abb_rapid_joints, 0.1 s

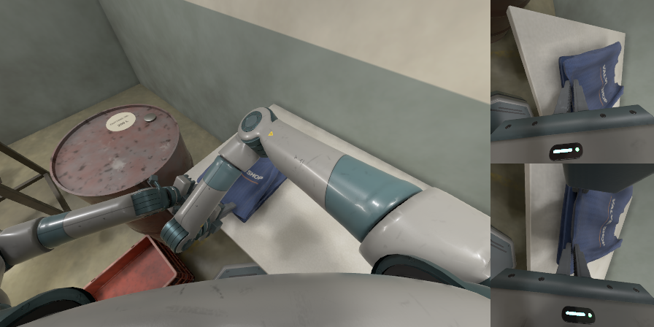R joints 73 -19 -129 104 -117 110 -90, 396 25 881, 51 -51 -69, 48 -50 72, 8. L joints 32 53 -75 126 18 -44 -52, 489 120 882, 50 -52 -69, 49 -49 72, 8. Torso joints 844. Base. Head -5 55. Camera 127 -4 1558, 57 -5 -82, -9 -100 0
T_ROB_R: MoveAbsJ [73.0,-18.6,-128.5,103.6,-117.1,110.0,-90.1], vmax, fine, tool0;
T_ROB_R: g_MoveTo 7.5;
T_ROB_L: MoveAbsJ [32.1,52.5,-74.5,126.0,18.0,-43.6,-51.8], vmax, fine, tool0;
T_ROB_L: g_MoveTo 7.8;
Set_torso [844.1];
Set_base [0.0,0.0,0.0];
Set_head [-5.1,55.0];

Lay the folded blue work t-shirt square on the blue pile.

T_ROB_R: MoveAbsJ [72.0,-20.1,-129.6,102.1,-116.9,111.2,-89.4], vmax, fine, tool0;
T_ROB_R: g_MoveTo 7.2;
T_ROB_L: MoveAbsJ [29.8,53.5,-73.6,125.8,15.2,-40.8,-51.1], vmax, fine, tool0;
T_ROB_L: g_MoveTo 7.7;
Set_base [0.0,0.1,0.0];
Set_head [-5.2,54.9];
